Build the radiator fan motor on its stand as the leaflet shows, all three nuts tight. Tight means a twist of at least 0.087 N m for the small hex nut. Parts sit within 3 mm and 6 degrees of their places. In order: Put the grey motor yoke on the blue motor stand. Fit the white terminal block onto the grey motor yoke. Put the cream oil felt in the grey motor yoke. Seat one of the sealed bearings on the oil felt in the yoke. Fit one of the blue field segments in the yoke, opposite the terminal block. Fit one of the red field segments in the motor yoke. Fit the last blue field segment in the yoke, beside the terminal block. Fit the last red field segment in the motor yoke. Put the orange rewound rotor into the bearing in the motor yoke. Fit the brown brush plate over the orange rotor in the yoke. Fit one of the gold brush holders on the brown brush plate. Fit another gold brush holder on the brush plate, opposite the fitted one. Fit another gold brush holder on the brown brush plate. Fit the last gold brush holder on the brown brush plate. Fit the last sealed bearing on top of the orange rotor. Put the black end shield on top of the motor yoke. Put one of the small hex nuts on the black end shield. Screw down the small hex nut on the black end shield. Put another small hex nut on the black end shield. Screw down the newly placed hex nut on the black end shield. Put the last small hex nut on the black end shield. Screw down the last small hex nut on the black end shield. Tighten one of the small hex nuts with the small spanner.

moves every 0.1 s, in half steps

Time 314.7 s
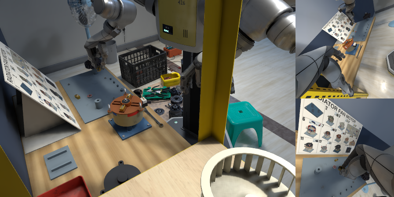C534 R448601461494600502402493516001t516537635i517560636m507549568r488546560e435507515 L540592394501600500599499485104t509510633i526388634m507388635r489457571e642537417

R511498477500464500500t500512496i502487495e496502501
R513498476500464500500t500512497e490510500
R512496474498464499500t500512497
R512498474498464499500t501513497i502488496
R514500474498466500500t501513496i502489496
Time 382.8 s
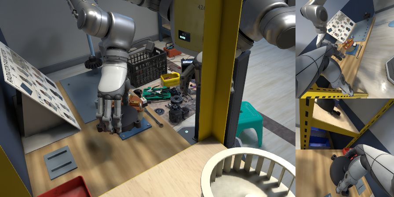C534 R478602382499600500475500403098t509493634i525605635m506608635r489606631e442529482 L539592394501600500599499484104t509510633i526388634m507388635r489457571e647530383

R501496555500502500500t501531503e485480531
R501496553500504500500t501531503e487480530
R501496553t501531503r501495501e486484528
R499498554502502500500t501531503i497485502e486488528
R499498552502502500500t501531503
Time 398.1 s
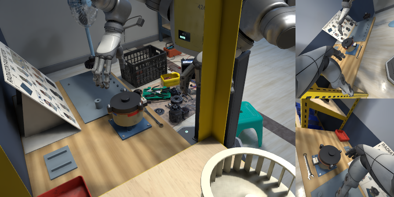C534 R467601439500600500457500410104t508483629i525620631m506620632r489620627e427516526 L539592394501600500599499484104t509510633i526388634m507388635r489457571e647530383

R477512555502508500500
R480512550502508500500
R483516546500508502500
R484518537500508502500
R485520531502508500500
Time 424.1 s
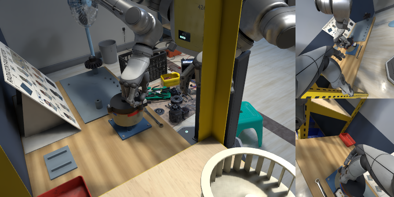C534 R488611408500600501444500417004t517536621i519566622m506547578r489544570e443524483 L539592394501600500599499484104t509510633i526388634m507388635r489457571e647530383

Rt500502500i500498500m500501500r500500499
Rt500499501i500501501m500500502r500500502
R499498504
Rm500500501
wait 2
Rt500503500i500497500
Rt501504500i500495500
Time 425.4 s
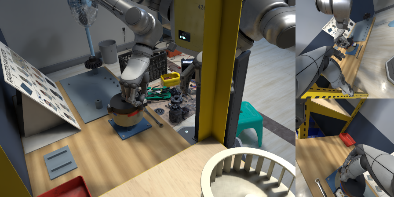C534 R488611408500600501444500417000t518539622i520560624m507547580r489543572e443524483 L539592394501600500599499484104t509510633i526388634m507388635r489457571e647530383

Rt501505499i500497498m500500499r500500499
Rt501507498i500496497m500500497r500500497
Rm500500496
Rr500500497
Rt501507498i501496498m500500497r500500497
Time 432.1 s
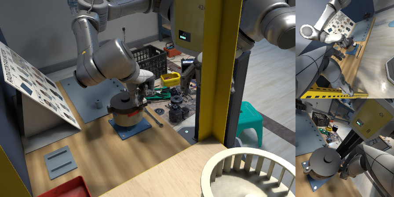C534 R489611410499600499553501585000t519544622i520556623m507549568r489546561e453552464 L540592393501600500599499484104t509510633i526388634m507388635r489457571e647530383

Rt500504498
Rt500505498
Rt500504499i500497499m500500501r500500501
Rt499499500i499501500m500499505r500498505
Rt499495500i499506501m499498511r500498508
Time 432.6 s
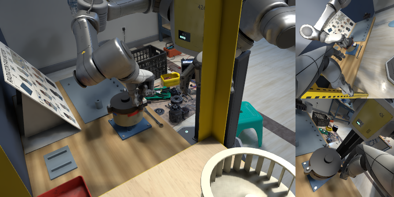C534 R489611410499600499553501585000t519544622i520557623m507548569r489546562e453552464 L539592394501600500599499484104t509510633i526388634m507388635r489457571e647530383

Rt499494500i499507501r500499507
Rr500499506
Rm500500503
hold
hold
Rm500501501
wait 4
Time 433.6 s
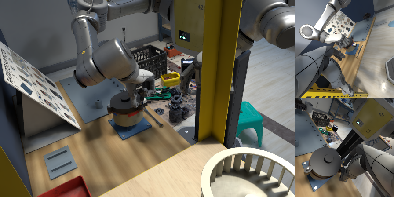C534 R489611410499600499553501585002t518538622i519564624m507547580r489543571e453552464 L539592394501600500599499484104t509510633i526388634m507388635r489457571e647530383

R501498504500494500500
R499498502500472500500
R499498502500450500500
R500498502500440502500
R500498502499438502500
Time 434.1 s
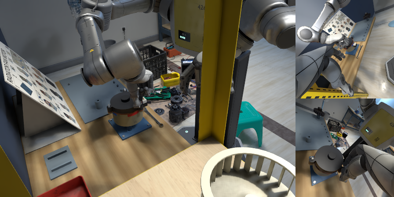C534 R489611410500600499524501597002t518538622i519564624m507547580r489543571e458550461 L539592394501600500599499484104t509510633i526388634m507388635r489457571e647530383

R501498504500438500500
R499498504500440500500
R499498502500440502500
R499496502499440502500
R500498502499444502500
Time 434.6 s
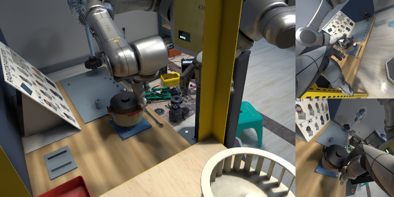C534 R488611409501600499466502594002t518538622i519564624m507547580r489543571e463544458 L539592394501600500599499484104t509510633i526388634m507388635r489457571e647530383

R500496502500468502500
R501498504500490500500
R499498502
hold
hold
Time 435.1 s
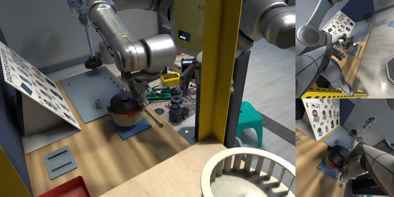C534 R488611409501600499453502588002t518538622i519564624m507547580r489543571e464542458 L539592394501600500599499484104t509510633i526388634m507388635r489457571e647530383

hold
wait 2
Rt500502500i500497500
Rt501504500i501495500
Rt501504500i501494499
Rt501504500i501494499
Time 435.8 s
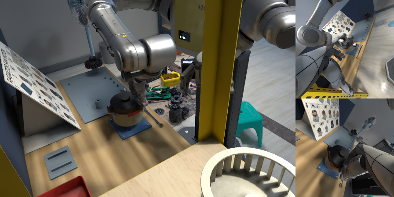C534 R488610409500600498453502588000t518542622i519561625m507547580r489543571e464542458 L539592394501600500599499484104t509510633i526388634m507388635r489457571e647530383

Rt501504500i500499499
Rt500499500i500498499
Rt500502499i500495497m500500498r500500499
Rt500503498i501492496m500500496r500500497
R501498504t500505498
Rt500503499m500500497r500500497
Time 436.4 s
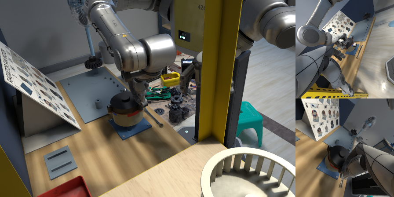C534 R488610409500600499453502588000t519545621i519559624m507547577r489543569e464542458 L539592394501600500599499484104t509510633i526388634m507388635r489457571e647530383

Rm500500497r500500497
Rt500503499m500500497r500500497
R499498504t500503499m500500497r500500497
Rt500503499m500500497r500501497
Rt500503499m500500497r500501497
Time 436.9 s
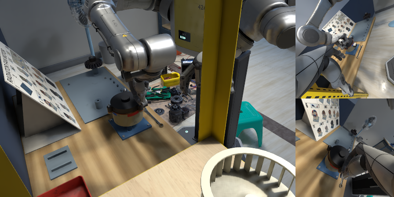C534 R488610409500600498453502588000t519545621i520557623m507547573r489544564e464542458 L539592394501600500599499484104t509510633i526388634m507388635r489457571e647530383

Rt500503499m500500497r500501497
Rt500503499m500500497r500501498
Rt500503499m500501497r500501498
Rt500503499r500501499
Rt500503499r500501499
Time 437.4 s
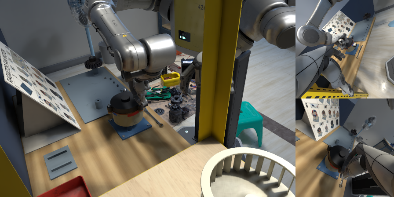C534 R488610409500600498453502588000t519545621i520557623m507548568r489546560e464542458 L539592394501600500599499484104t509510633i526388634m507388635r489457571e647530383

Rt500503499
Rt500503499
Rt500503499
Rt500503499
Rt500503499
Rt500503499
Rt500503499i501496498 L500500502
Rt499498500i500500499m500500502r500499503 L500510502
Rt498491501i499508500m500499508r500499506 L500518502
Rt498487501i498512501m500499507r500497510 L500524500500502500500
Rt498489501 L500526498
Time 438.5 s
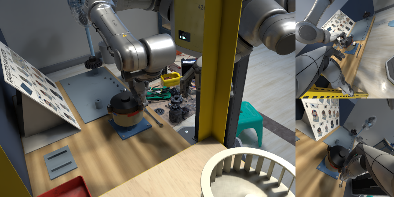C534 R488610409500600498453502588002t518538622i519564623m507547574r489544566e464542458 L539596393501600500599499484104t509510633i526388634m507388635r489457571e646530383

Rm500500502r500499505 L500528498500502500500
Rm500500502 L500528500
Rm500500502 L500530500498502500500
Rm500500502 L500532498
Rm500500502 L498534499500502500500
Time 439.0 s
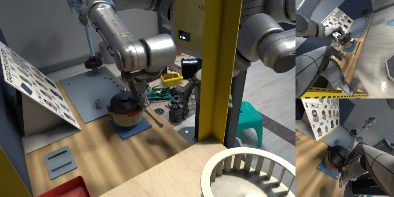C534 R488610409500600498453502588011t517532622i518570624m507547577r489543571e464542459 L539605392501600500598499482104t509510633i526388634m507388635r489457571e644531381

Rm500500502 L497534503500504500500
Rm500500502 L497532503
L497532503499502502500
L495532503
L494530501500502500500
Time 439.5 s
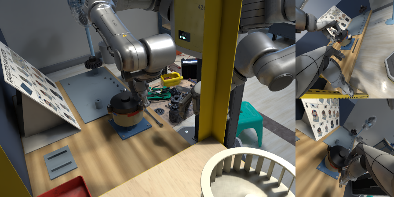C534 R488610409500600498453502588011t517532622i518570624m507547580r489543571e464542459 L538615392500600500598500480104t509510633i526388634m507388635r489457571e640531377

L492528502
L490526502500502500500
L490522502
L495516503e479498489
L499510504e486496495
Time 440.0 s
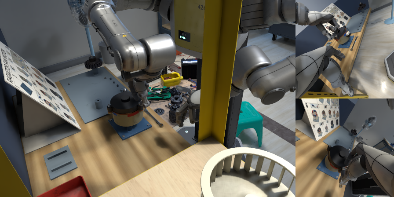C534 R488610409500600498453502588011t517532622i518570624m507547580r489543571e464541458 L536622391501600501598499478104t509510633i526388634m507388635r489457571e634532374

hold
hold
hold
hold
R503498505502490500500e511488495 L499498502
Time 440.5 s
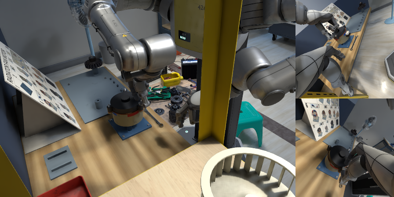C534 R488611409501600499452501588011t517532622i518570624m507547580r489543571e464542459 L536622391501600500598500478104t509510633i526388634m507388635r489457571e633531374

R504498507502478500500e517472496
R504498507502474500500e518464500
R501498506500472500500e518464500
R500498502500472500500e518464500
R499498502500472500500e517466502
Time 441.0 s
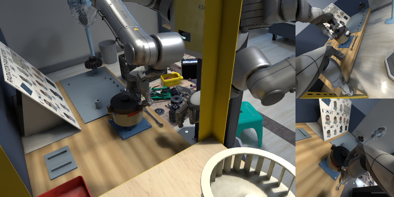C534 R488611410501600500431500573011t517532622i518570624m507547580r489543571e468532459 L535622391500600500598500478104t509510633i526388634m507388635r489457571e633531374

R499498504500470500500e511474503
R499498504500470500500
R499498504500470500500
R501498504500470500500
R501498504498470500500
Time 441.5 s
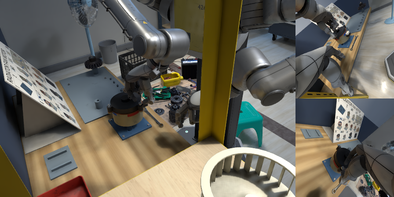C534 R488611410501600501413500550011t517532622i518570624m507547580r489543571e469526461 L535622391501600500598500478104t509510633i526388634m507388635r489457571e633531374

R499498502498468500500
R499498502500468500500
R499498502500468500500
R499498504500468500500
R501498504500468500500
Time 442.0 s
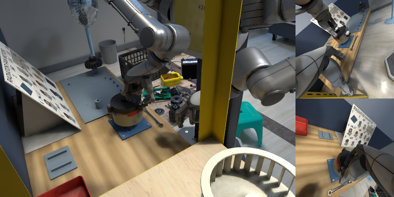C534 R488611410501600501402500521011t517532622i518570624m507547580r489543571e467522463 L535622391500600500598500478104t509510633i526388634m507388635r489457571e633531374

R500498502500466500500
R499498502500466500500
R499498502498468499500
R499500504498466499500e479500514
R499498504500466500500e479502514
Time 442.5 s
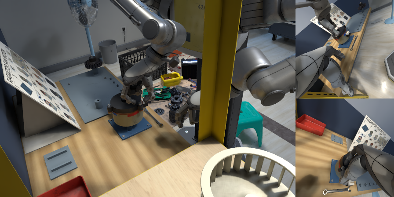C534 R488611409501600501401501488011t517532622i518570624m507547580r489543571e462520467 L535622391500600500598500478104t509510633i526388634m507388635r489457571e633531374

R500498502500466500500
R500498502500466500500
R501498504500466500500
R501498504498466500500
R499498502498466500500
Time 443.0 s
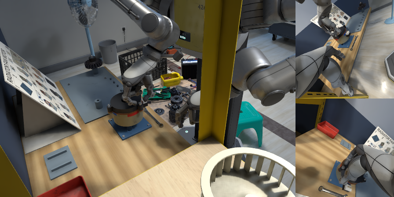C534 R488611409500600501410500456011t517532622i518570624m507547580r489543571e458518472 L535622391500600500598500478104t509510633i526388634m507388635r489457571e633531374

R499498502500466500500
R499498502500466498500
R499498502500468498500
R499498502500468500500
R500498502498466500500
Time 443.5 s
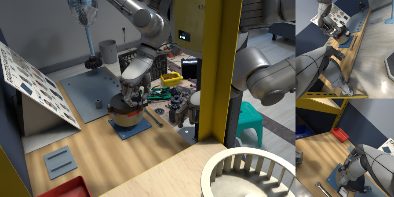C534 R488611409500600501429501430011t517532622i518570624m507547580r489543571e451517478 L535622391500600500598500478104t509510633i526388634m507388635r489457571e633531374

R501498504500466498500
R499498502500468498500
R499498502498468500500
R500496502498468500500
R501498504500468498500
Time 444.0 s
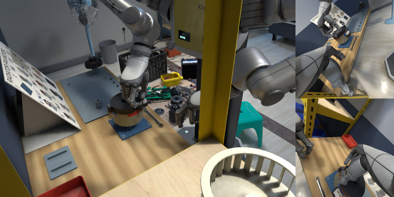C534 R488611408499600501454500411011t517532622i518570624m507547580r489543571e445518484 L535622391500600500598500478104t509510633i526388634m507388635r489457571e633531374

R499498502500470498500
R499498502500470500500
R500498502500470500500
R500500502500470498500
R499500502500470498500
